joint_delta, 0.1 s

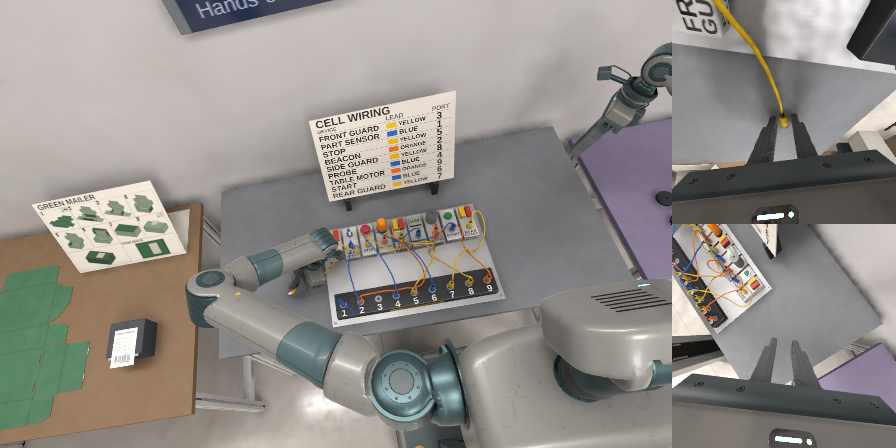R joints 81 59 -69 97 -79 93 -6, 600 -341 276, 0 30 -95, 71 -67 -21, 26. L joints 82 60 -119 111 -118 90 -12, 439 509 17, -16 52 -84, -96 -29 0, 26. Torso joints 777. Base. Camera 29 250 1163, 47 7 -88, -13 -98 -15

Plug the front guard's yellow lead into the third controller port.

R500499500499500501500500 L499501500498501495497474 B500500500
